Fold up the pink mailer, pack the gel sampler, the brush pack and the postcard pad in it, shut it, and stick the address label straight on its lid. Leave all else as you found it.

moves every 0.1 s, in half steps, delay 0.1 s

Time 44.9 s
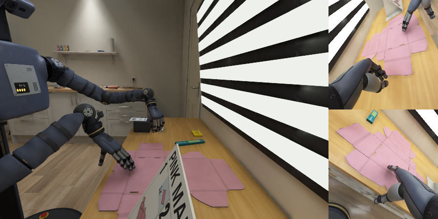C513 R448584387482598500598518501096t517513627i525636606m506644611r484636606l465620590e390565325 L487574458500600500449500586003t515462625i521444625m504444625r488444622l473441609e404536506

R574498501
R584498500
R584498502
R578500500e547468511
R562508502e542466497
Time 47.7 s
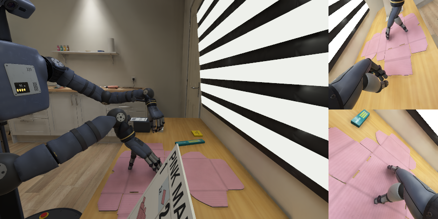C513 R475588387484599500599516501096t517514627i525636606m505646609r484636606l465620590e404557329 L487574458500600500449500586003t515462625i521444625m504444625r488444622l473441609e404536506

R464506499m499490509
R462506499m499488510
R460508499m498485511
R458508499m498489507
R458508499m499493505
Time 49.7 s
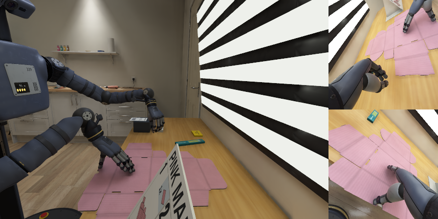C513 R447588387485599500599515502096t519511627i525636606m502644611r484636606l465620590e389564322 L487574458500600500449500586003t515462625i521444625m504444625r488444622l473441609e404536506

Rt498503500m504491506
R490504499499502508500t500501500m504490508
R482502501499502510500m504491508
R476504502499500512500m502493507
R472506502499500512500m500493507
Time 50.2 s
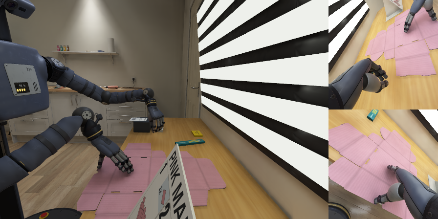C513 R445588387483598500598517500096t517514627i525636606m506644610r484636606l465620590e389565323 L487574458500600500449500586003t515462625i521444625m504444625r488444622l473441609e404536506

R468506502501500512500m498490509
R466506502m495486511
R464508501m494486511
R464508499498500506500m495488509
R464508499m497491507
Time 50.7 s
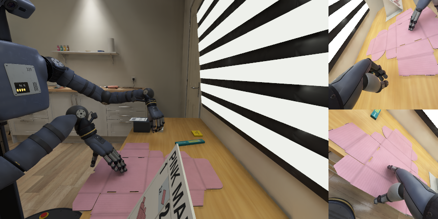C513 R438587388480598500598520500096t517513627i525636606m502645610r484636606l465620590e386566323 L487574458500600500449500586003t515462625i521444625m504444625r488444622l473441609e404536506

R468506498m501493505
R470506498m505495503
R474506500m509497501
R482506501m511495502
R490506501m510491506
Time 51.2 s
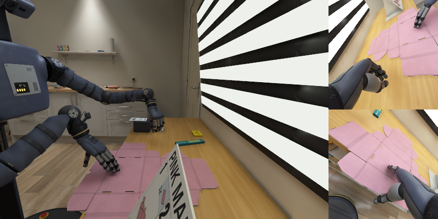C513 R431587388480598500598520500096t517514627i525636606m505646608r484636606l465620590e382567322 L487574458500600500449500586003t515462625i521444625m504444625r488444622l473441609e404536506

Rm506487509
Rm501488510
Rm495490509
Rm489492508
Rm487491508
Rm487489508
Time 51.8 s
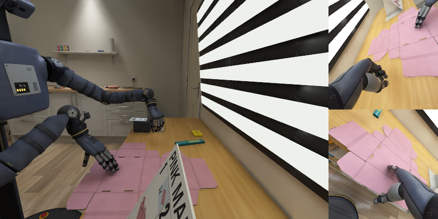C513 R430587388480598500598520500096t517514627i525636606m506644611r484636606l465620590e382567322 L487574458500600500449500586003t515462625i521444625m504444625r488444622l473441609e404536506

Rm488486508
R500506494m493489506
R512494495499502508500m500492505
R528482496499502510500m508493504
R548484499m513498501
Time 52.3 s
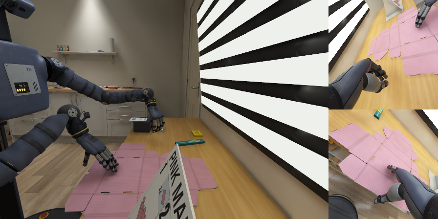C513 R432586388479598499598521501096t517514627i525636606m497636616r484636606l465620590e385567323 L487574458500600500449500586003t515462625i521444625m504444625r488444622l473441609e404536506

R564492499500500504500m513506496
R570498499m503507495
R570500499t500499500m497506496
R558510500m495503498
R544520501
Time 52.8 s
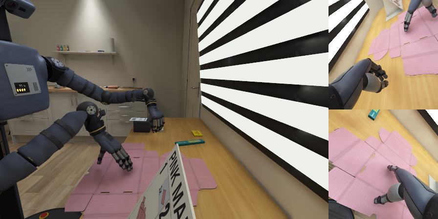C513 R449584387476597499597524501096t517513627i525636606m507642612r484636606l465620590e394563327 L487574458500600500449500586003t515462625i521444625m504444625r488444622l473441609e404536506

R524516500m498500500
Rm498500501
hold
Rt500501500m498499501
Rm498498501
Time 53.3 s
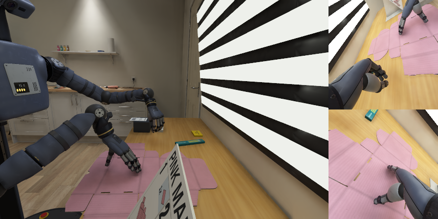C513 R454586388477597499597523501096t517513627i525636606m504643612r484636606l465620590e395563328 L486574458500600500449500586003t515462625i521444625m504444625r488444622l473441609e404536506

Rm498498501
R498508498m499498502
R498506498
hold
R498504498m500497502
Rm501497502
hold
R498504498
Rm500497503
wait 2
R492504499m499498502
